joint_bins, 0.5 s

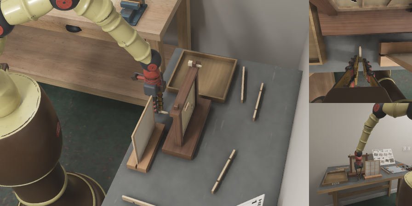R joints -9 34 32 85 0 28 30, 610 87 38, 0 0 -100, -37 -93 0, 13. Torso joints 355. Camera 690 -983 1355, -5 64 -77, 100 -3 -9

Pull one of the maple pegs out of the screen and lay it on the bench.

128 133 129 125 128 125 128 45 128
